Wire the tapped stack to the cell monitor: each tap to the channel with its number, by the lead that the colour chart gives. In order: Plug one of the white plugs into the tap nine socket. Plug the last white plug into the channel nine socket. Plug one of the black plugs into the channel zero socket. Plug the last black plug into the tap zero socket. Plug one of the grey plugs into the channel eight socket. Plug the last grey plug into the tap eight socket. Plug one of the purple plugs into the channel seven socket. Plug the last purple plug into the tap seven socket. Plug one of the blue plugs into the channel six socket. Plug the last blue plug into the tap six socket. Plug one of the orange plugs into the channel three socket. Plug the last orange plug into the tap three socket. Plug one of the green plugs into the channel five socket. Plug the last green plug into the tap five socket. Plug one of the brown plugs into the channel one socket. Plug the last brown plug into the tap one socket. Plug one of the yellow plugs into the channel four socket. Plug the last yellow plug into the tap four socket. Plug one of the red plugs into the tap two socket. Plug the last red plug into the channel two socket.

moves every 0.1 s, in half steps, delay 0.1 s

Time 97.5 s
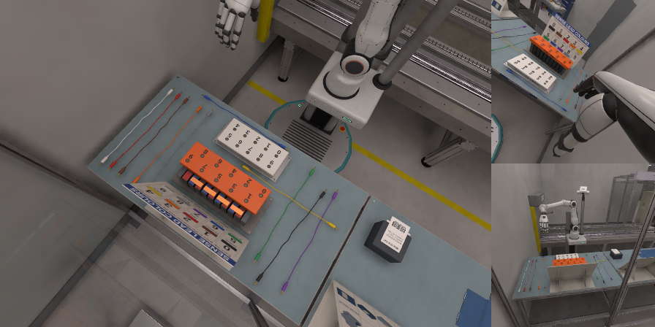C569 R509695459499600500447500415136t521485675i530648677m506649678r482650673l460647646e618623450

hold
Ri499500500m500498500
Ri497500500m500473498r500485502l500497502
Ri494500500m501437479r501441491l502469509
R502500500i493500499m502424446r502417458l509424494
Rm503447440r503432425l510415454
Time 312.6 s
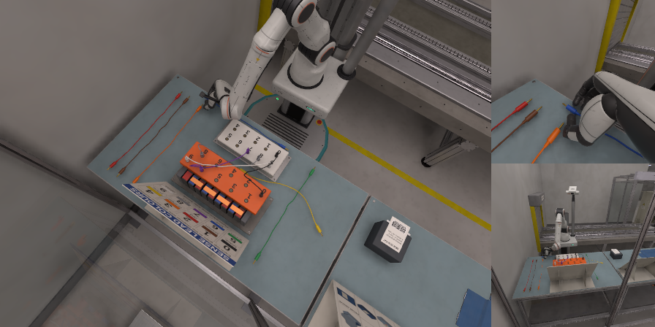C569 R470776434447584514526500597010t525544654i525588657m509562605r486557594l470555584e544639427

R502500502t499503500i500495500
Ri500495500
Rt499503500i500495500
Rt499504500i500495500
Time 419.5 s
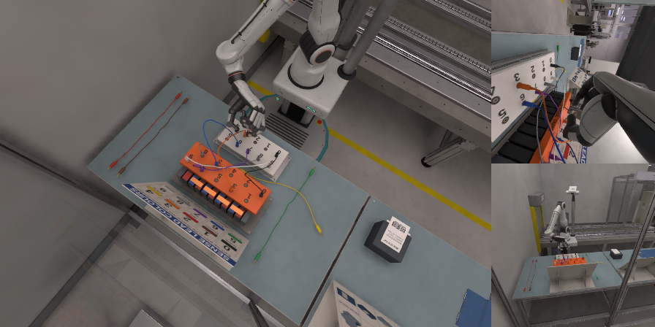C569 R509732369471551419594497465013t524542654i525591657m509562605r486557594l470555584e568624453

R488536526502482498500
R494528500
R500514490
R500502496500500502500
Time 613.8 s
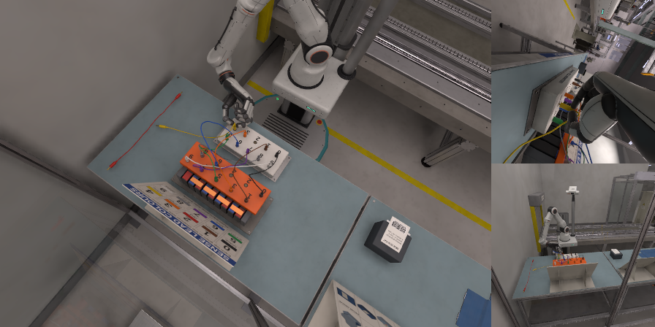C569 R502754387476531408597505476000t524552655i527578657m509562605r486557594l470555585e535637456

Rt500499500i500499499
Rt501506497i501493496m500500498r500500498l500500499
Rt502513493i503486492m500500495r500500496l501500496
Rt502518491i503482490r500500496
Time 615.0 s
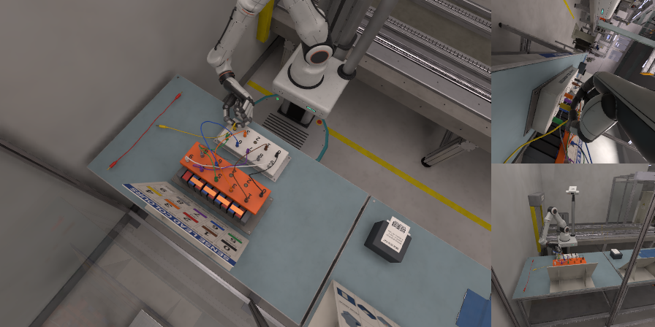C569 R502754387476531408597505476000t524555654i528576657m509562592r486558582l470558574e535637456

R500512500i502482489m500502498r500502498l500501498
R500514500
R500514500
R500514502m500500499r499502499
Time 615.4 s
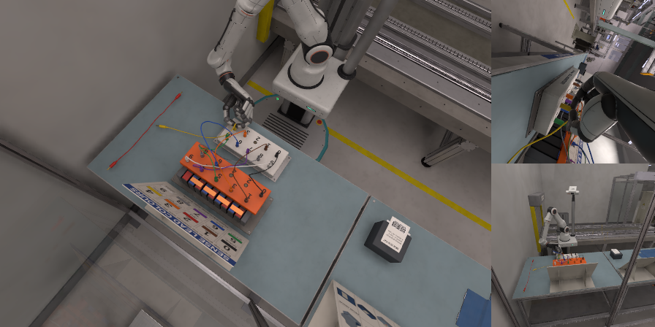C569 R502756387476531408597505476000t523556654i528576657m509564590r486559580l469559572e534638456

R500516502
R500516500
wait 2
R500506500t504514493i502484490m500500501r500500501l500500501
R500500500t503503497i500496495m500499507r500497504l501498505
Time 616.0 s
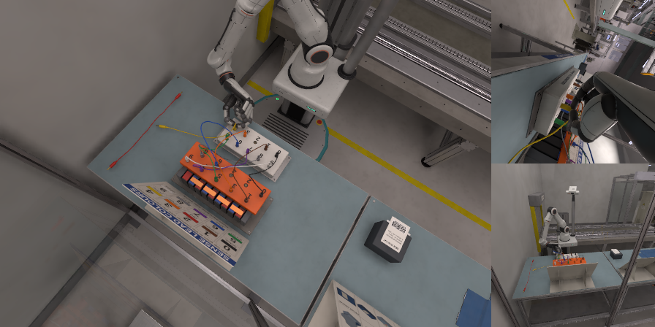C569 R503756387476532408597504476000t522556654i527576658m509564589r485561580l469559572e534638456

R500498500t502491502i499509498m500497511r500499507l501497510
R500500502t501487501i498515500m500500509r500498507l500499507
Rt500487501i497515501m500500505r500499505l500499503
Rt500493500i498507501m500500507r500500503l501500502
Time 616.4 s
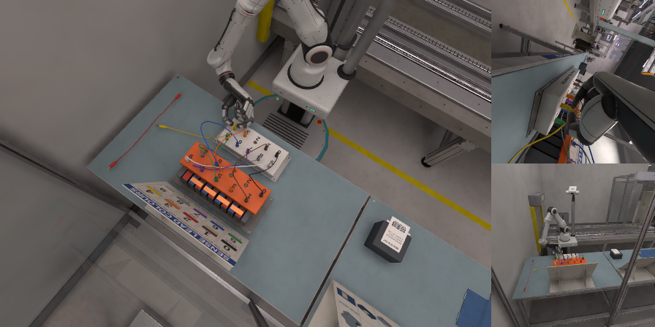C569 R502756387476531408597505476011t524544655i525590657m509562600r486558588l469557581e534638456

Rt500499500i499501500r500500503l501500502
Rm500500503r500500503l501500502
Rr500500503l500500502
Rr500500502l501499502
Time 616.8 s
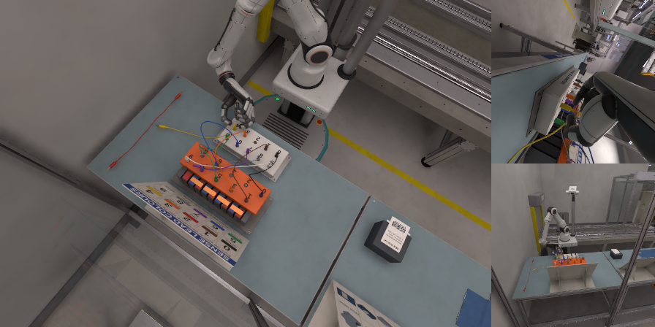C569 R502756387476531408597505476013t524542655i524592657m509561605r486558591l469556583e534638456

Rm500500501r500499502
hold
R502498502
R504494508500502500500
R506490516500506500500
R508484524500508500500
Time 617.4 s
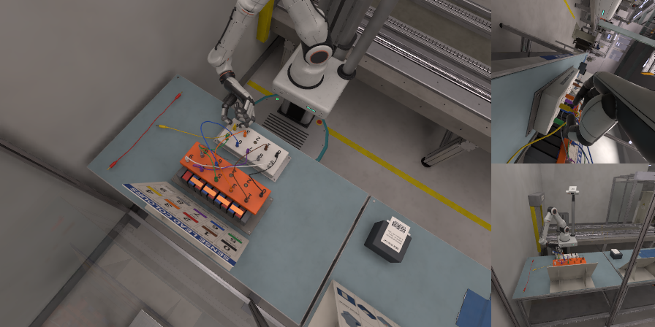C569 R503755389474531409596505474013t524543655i524592657m509561606r486557594l470555585e536637457

R506474532500512502500
R497448542500516510500
R485424548500516520500
R464406536502510530500
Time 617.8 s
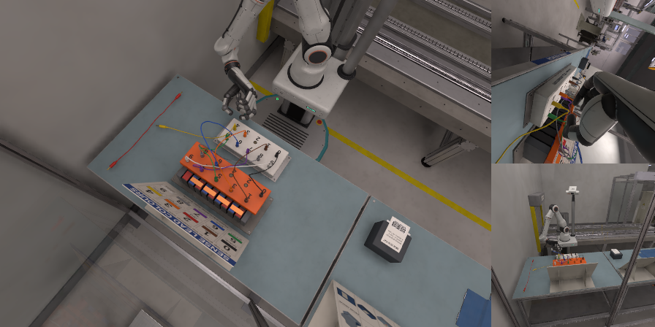C569 R502746397464530412593510465013t524543655i524592657m509561606r486557594l470555585e544632460

R440396515501506538500
R422396495496510534500
R418404483488518524500
R426420477478528508500
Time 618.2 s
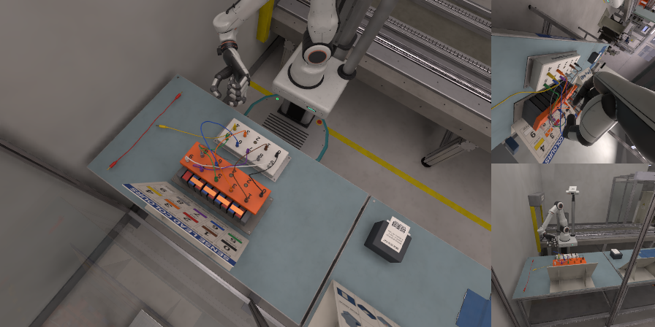C569 R488724400451519415585530458013t524543655i524592657m509561606r486557594l470555585e564625461

R436432475468538494500
R444444475460540485500
R448450473458538483500
R446454473456536481500
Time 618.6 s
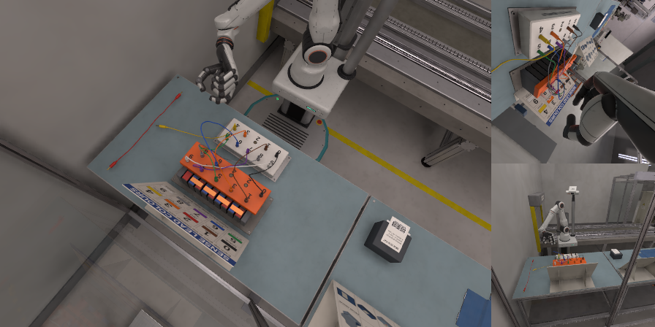C569 R473709395430505428571513431013t524543655i524592657m509561606r486557594l470555585e568624460

R446454473454532481500
R448458473452528483500
R450460473452526483500
R454468475454524485500
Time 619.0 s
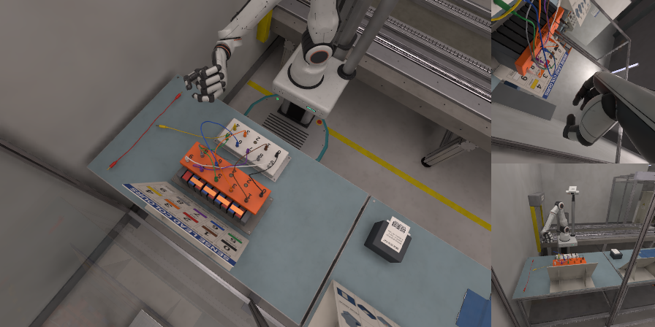C569 R461699391415496447553478418013t524543655i524592657m509561606r486557594l470555585e565625458

R460472477456524487500
R466476480460528487500
R472480482462528485500
R478484484462530481500
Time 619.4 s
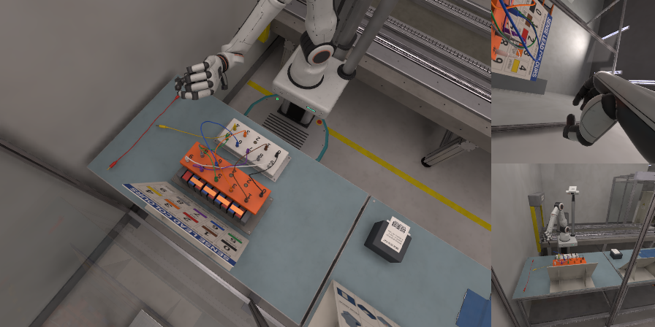C569 R451692387405494469529444422013t524543655i524592657m509561606r486557594l470555585e559626452

R482486484464530478500
R484486484462530473500
R484486488462528473500
R484488488460526471500
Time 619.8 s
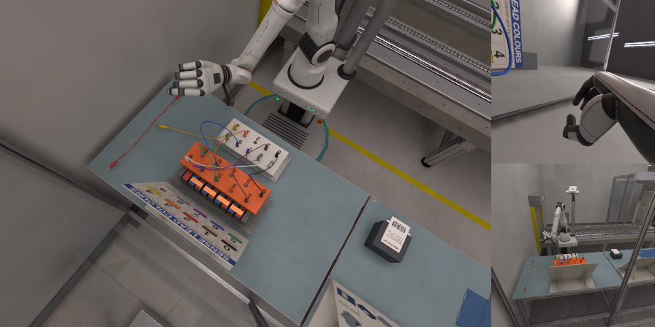C569 R446689386401507490501421438013t524543655i524592657m509561606r486557594l470555585e564626447

R484488488456524471500
R484488488454524473500
R482488490454524475500
R480490490454524477500
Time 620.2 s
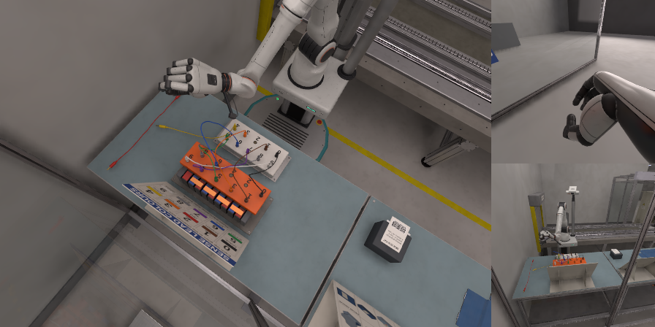C569 R443688384403524500478409465013t524543655i524592657m509561606r486557594l470555585e566625445

R480492492452524479500
R480496492452524481500
R482498494452526481500
R482500496452526481500
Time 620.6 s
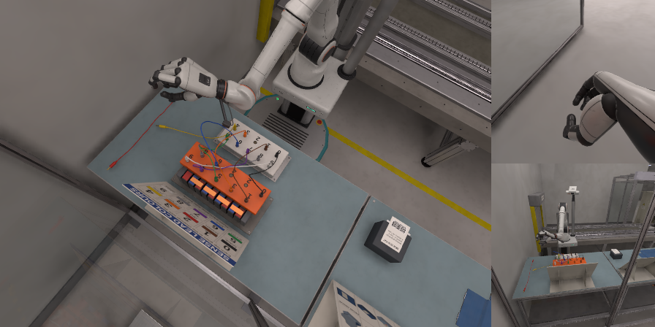C569 R438688384409541506460409509013t524543655i524592657m509561606r486557594l470555585e566627439

R484502496452526483500
R484504496452526483500
R484506498452526483500
R486508502452526483500
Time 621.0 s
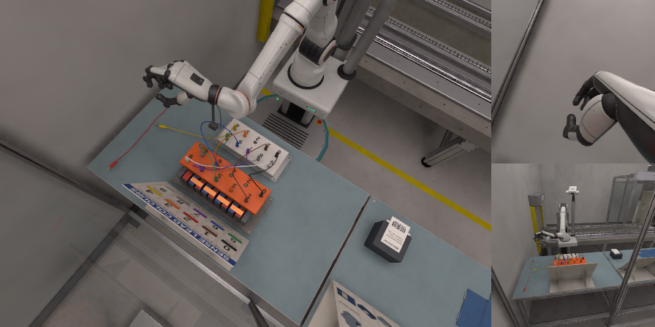C569 R435689383415552505455423544013t524543655i524592657m509561606r486557594l470555585e564628436

R488512504452526483500
R488516506454528483500
R488520508454528483500
R490526510454528481500
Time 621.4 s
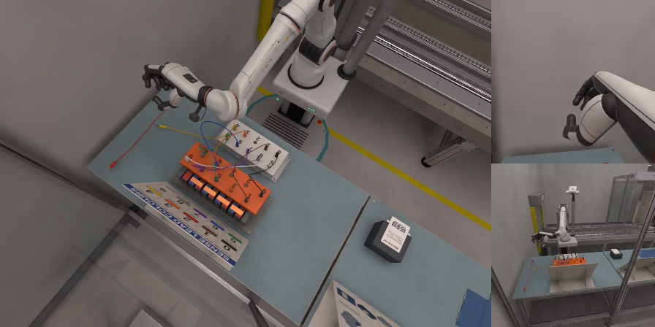C569 R432693384422563500460450577013t524543655i524592657m509561606r486557594l470555585e561630432

R490528512456528481500
R492538516456528481500
R494550518458530479500
R494572524460532475500
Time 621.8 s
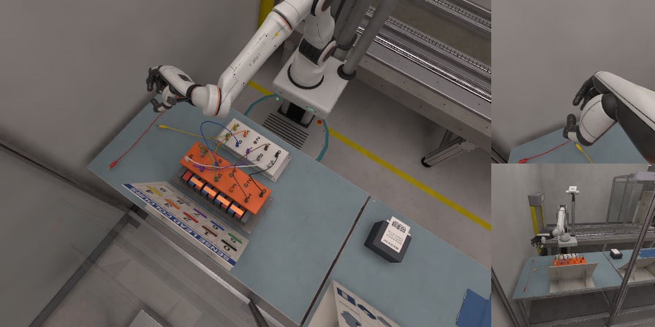C569 R431702386430571492474485595013t524543655i524592657m509561606r486557594l470555585e557632430

R496592526466530476500
R500612528482524476500
R504622526500514478500
R506626520510506480500
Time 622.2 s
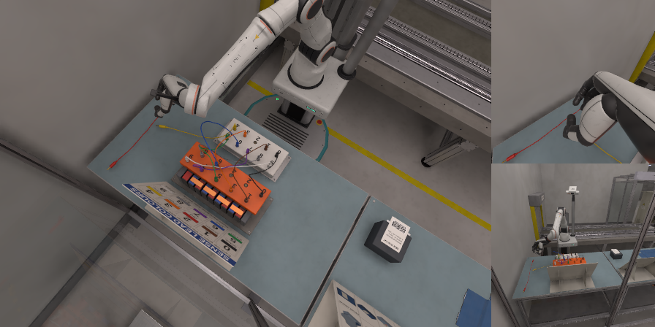C569 R430724391442581491494507600013t524543655i524592657m509561606r486557594l470555585e549636428

R510620514512502482500
R510602508510502486500
R508584504506502488500
R506556502502502490500
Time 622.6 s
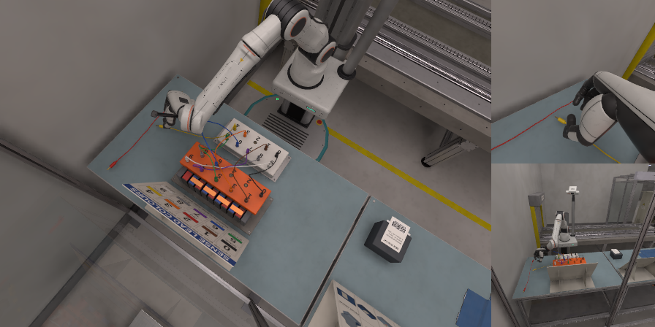C569 R432752393453588499497499600013t524543655i524592657m509561606r486557594l470555585e538647419

R504532502498502494500
R502512502498502498500
hold
hold
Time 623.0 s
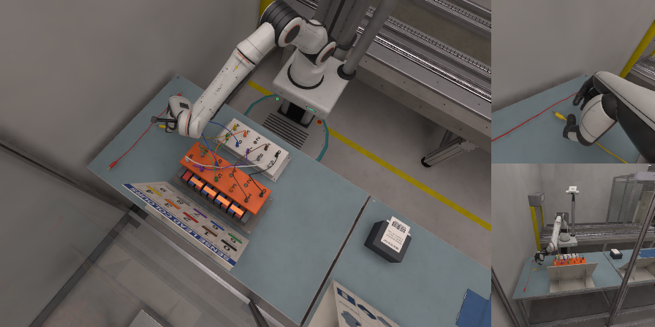C569 R433756393455589499498500600013t524543655i524592657m509561606r486557594l470555585e536649418

hold
R498504502
R492510502
R482522506
R474534508
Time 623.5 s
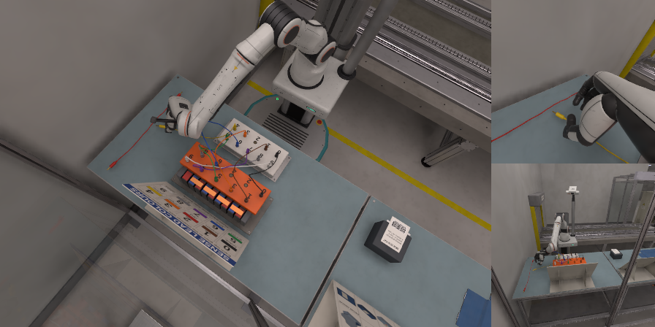C569 R432757394455589499498500600013t524543655i524592657m509561606r486557594l470555585e535650418

R470546510500502500500
R470552508
R480552506
R490548504
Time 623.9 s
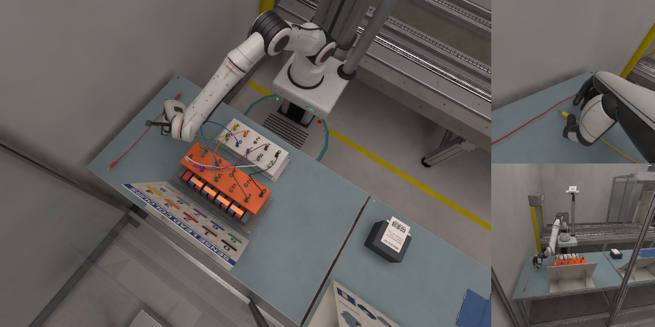C569 R425768395456590500499499600013t524543655i524592657m509561606r486557594l470555585e527660415

R498534502
R502522502
R504514502
R502508502
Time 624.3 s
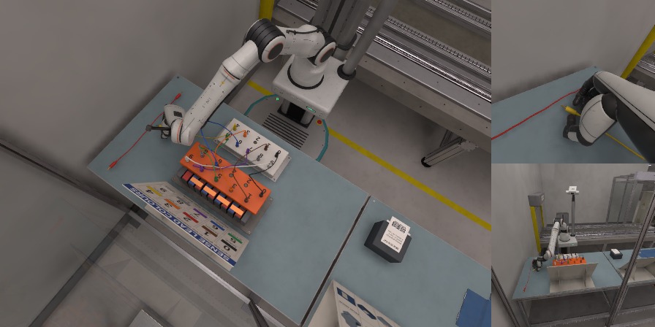C569 R424775395455589500499500600013t524543655i524592657m509561606r486557594l470555585e526662414

R502504500
Ri500499500
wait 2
Rt500504500i501495500
hold
Ri500495500
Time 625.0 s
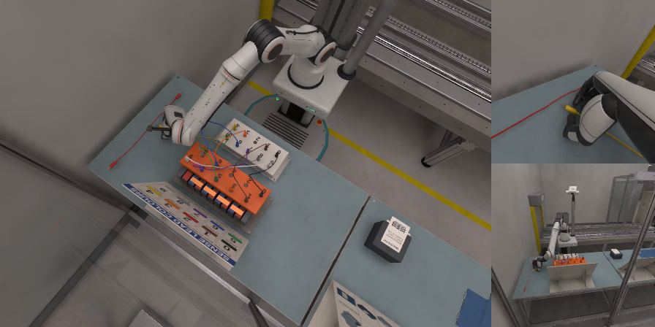C569 R424776395455589500499500600011t524543655i525591657m509561606r486557594l470555585e526663414

Rt500503500i500495500
Ri500495500
Rt500503500i501495500
Rt499504500i500495500
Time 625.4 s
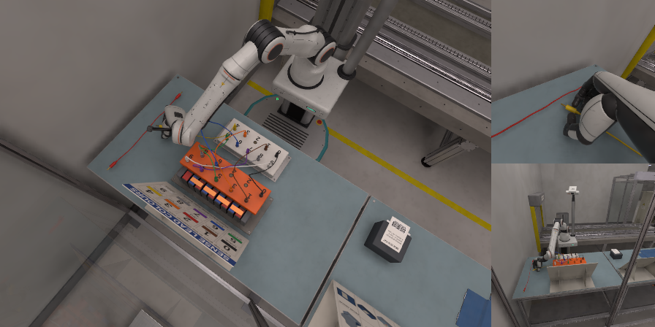C569 R424776395455589500499500600005t525546655i525584657m509561606r486557594l470555585e526663414

Ri500495500
Rt499504500i500495500
Rt499504500i500499500
Rt500501499i501498499m500501500
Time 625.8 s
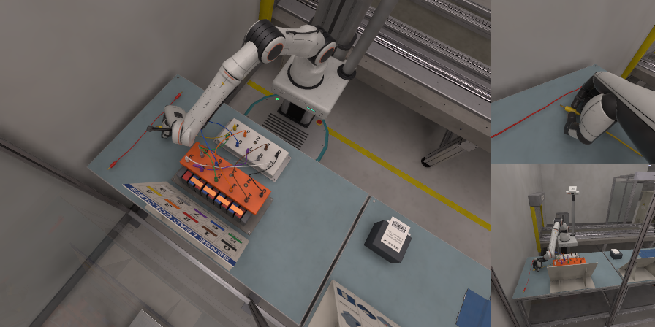C569 R424776395455589500499500600000t525549655i526579657m509561606r486557594l470555585e526663414

Rt500503498i501496497m500501497r500500497l500501498
Rt500505497i501494496m500499495r500500496l501500496
Rm500500495r500500496l501501496
Rt500506498i501495498m500500495r500500496l501501496
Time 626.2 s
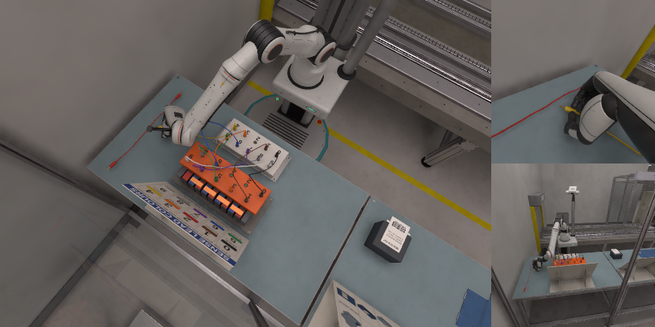C569 R424776395455589500499500600000t525550654i526578656m509562603r486557591l470556583e526663414

Rm500500495r500500496l501501496
Rm500500496r500501496
Rm500500496r500501496l500501497
Rm500500496r500501496l500501497
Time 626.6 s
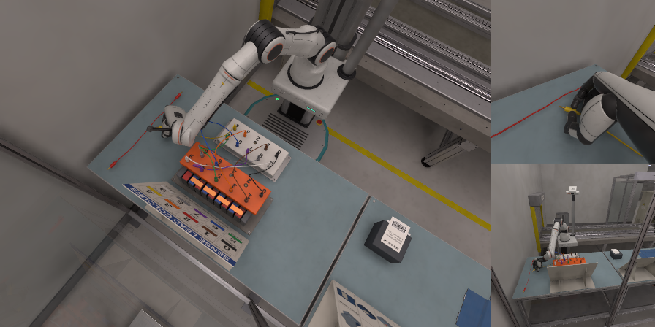C569 R424776395455589500499500600000t525550654i527578656m509562596r486557586l470557578e525663414

R502498504t501510496i501491496m500501496l500501497
R502490504t502516493i503485492r499502498l500501498
R504480504500500502500i503486492m500502498r499502498l500501498
R504472502t502510496i500490495m500501497r500502498l500501498
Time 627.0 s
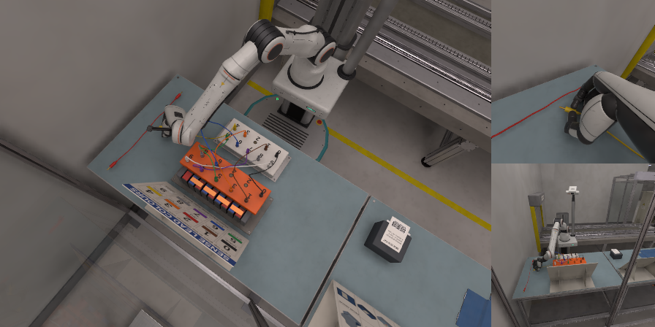C569 R424775396455589500499500600000t525551654i531577657m509563591r486559582l469559574e526662414

R510460504498500502500t502508496i496493496m500501497r500502497l500501498
R516442506498498504500
R524414506498494506500i500494497
R536390506500488508500i501493496
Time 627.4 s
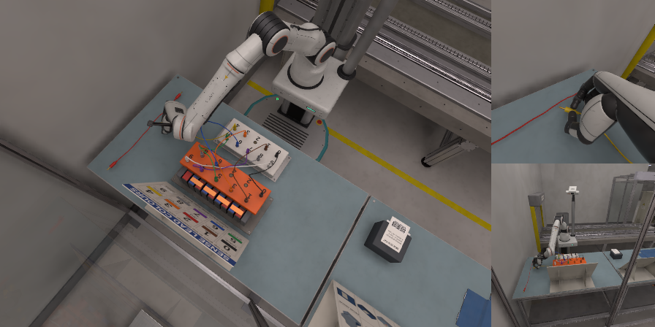C569 R425767396453588498498501600000t525551654i527577656m509564588r486561579l469560572e530656417

R548378503502484508500t502510495i501491495m500500501
R554376499506478510500t502512494i502489494
R556378495508474512500t503514493i503488493
R560382489510470514500t503515493i503486492
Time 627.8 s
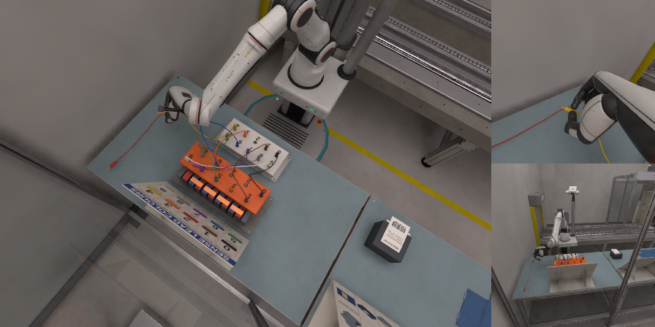C569 R434742396447585493486499599000t525551654i526577656m509564589r486561579l469560572e546638426

R566384485512464516500t503517492i503485491
R570388479514458516500i501485491
R570396475516456518500t502518491i498483490
R570402469518454520500t505519490
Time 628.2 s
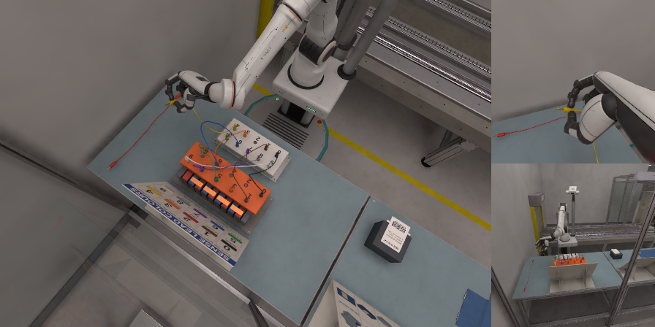C569 R448717392441579484460488591000t524551655i537574656m509564589r486561579l469560572e567626440

R568416467520454520500
R564426465520454522500
R562436463520452522500
R563442459522452522500
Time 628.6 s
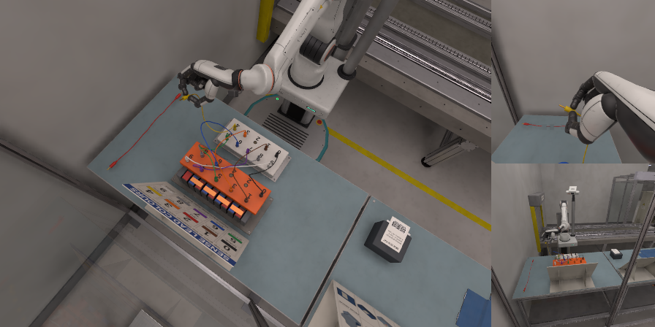C569 R463697384436572474436467569000t524551655i527576657m509564589r486561579l469560572e583622457

R561452457524454520500
R559458451526454520500
R557466449526454520500
R557474447526454520500
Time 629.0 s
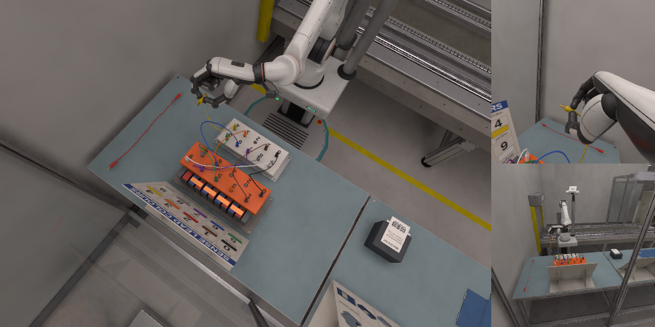C569 R476686374435568466424446536000t524551655i527577657m509564589r486561579l469560572e592623470

R555484445526454516500
R551494441528454514500
R545502441530454514500
R539510445532456514500
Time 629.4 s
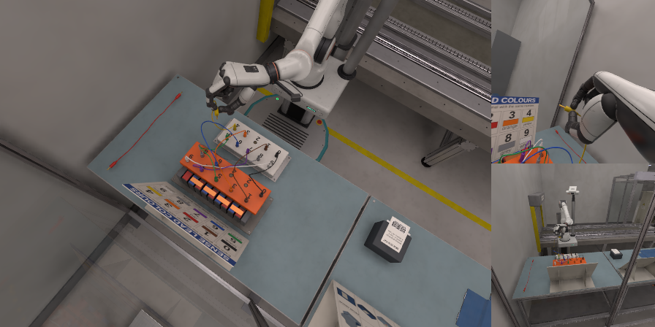C569 R488682362438568460427432497000t524551655i527577657m509564589r486561579l469560572e595625478

R533518450534460516500
R529522454534462520500t506518490i502484490
R523526458534464524500
R521528462534466526500
